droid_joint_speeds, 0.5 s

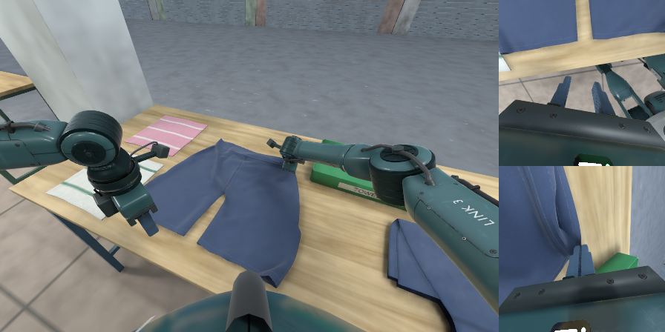R joints 78 8 -114 40 -122 47 -9, 717 -178 824, 60 -23 -77, 70 -30 64, 2. L joints 103 60 -104 131 93 -84 24, 343 214 982, 1 0 -100, -72 -70 -1, 41. Torso joints 410. Base. Head 0 42. Camera 113 0 1345, 74 0 -67, 0 -100 0

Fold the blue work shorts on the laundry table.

[0.00, -0.01, 0.00, -0.01, 0.00, 0.03, 0.03, 0.97, 0.00, 0.00, 0.00, 0.00, 0.00, 0.00, 0.00, 0.63, 0.000, -0.008, -0.036, 0.053, 0.00, 0.00]
